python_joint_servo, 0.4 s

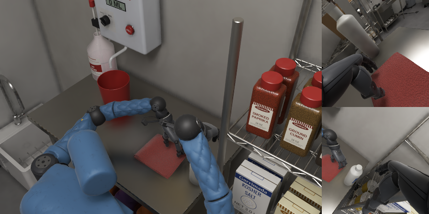R joints 161 48 -79 92 -74 115 -131, 415 -276 1266, 0 0 -100, 100 0 0, 96, tips 17 -13 122, 29 106 124, 6 107 125, -18 107 121. L joints 106 15 -74 77 108 -75 -32, 565 -36 946, -1 0 -100, 8 100 0, 60, tips 17 -9 124, 27 -85 125, 6 -85 125, -16 -85 121. Torso joints 193. Camera -200 -662 2116, 55 49 -68, 64 -77 -4
right.servo_j([2.818, 0.845, -1.379, 1.607, -1.290, 2.014, -2.293])
right.gripper.move(0.096)
right.move_thumb(0.017, -0.013, 0.122)
right.move_index(0.029, 0.106, 0.124)
right.move_middle(0.006, 0.107, 0.125)
right.move_ring(-0.018, 0.107, 0.121)
left.servo_j([1.858, 0.257, -1.290, 1.337, 1.889, -1.317, -0.556])
left.gripper.move(0.060)
left.move_thumb(0.017, -0.009, 0.124)
left.move_index(0.027, -0.085, 0.125)
left.move_middle(0.006, -0.085, 0.125)
left.move_ring(-0.016, -0.085, 0.121)
torso.move(0.193)

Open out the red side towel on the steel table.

right.servo_j([2.817, 0.847, -1.379, 1.610, -1.290, 2.012, -2.292])
left.servo_j([1.867, 0.263, -1.308, 1.384, 1.853, -1.262, -0.452])
left.gripper.move(0.059)
left.move_middle(0.006, -0.086, 0.125)
